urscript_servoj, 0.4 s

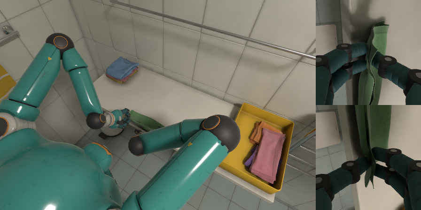R joints 119 43 -117 138 -140 73 -48, 416 -80 904, 63 5 -78, 77 5 63, 0, tips 0 -6 143, 12 11 146, -12 9 145. L joints 121 45 -121 142 -140 77 141, 403 119 906, 64 4 -77, 77 5 64, 0, tips 0 9 144, 12 -9 146, -12 -8 145. Torso joints 462. Base. Camera 97 -316 1667, 48 37 -79, 59 -81 -2
servoj([2.0778, 0.7543, -2.0375, 2.4024, -2.4475, 1.2736, -0.8348]) # right
rq_move(255) # right
set_thumb([0.000, -0.006, 0.143]) # right
set_index([0.012, 0.011, 0.146]) # right
set_middle([-0.012, 0.009, 0.145]) # right
servoj([2.1118, 0.7781, -2.1072, 2.4765, -2.4406, 1.3401, 2.4526]) # left
rq_move(255) # left
set_thumb([0.000, 0.009, 0.144]) # left
set_index([0.012, -0.009, 0.146]) # left
set_middle([-0.012, -0.008, 0.145]) # left
set_torso([0.462])
set_base([0.000, 0.000, 0.0000])

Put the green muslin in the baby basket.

servoj([2.2047, 0.8532, -2.0026, 2.2923, -2.1147, 1.0470, -1.1093]) # right
set_thumb([0.000, 0.003, 0.139]) # right
set_index([0.012, 0.000, 0.142]) # right
set_middle([-0.012, 0.001, 0.142]) # right
servoj([2.2540, 0.9061, -2.0858, 2.3767, -2.1329, 1.0828, 2.1669]) # left
set_thumb([0.000, -0.002, 0.139]) # left
set_index([0.012, 0.001, 0.142]) # left
set_middle([-0.012, 0.000, 0.142]) # left
set_base([0.000, 0.000, -0.0001])
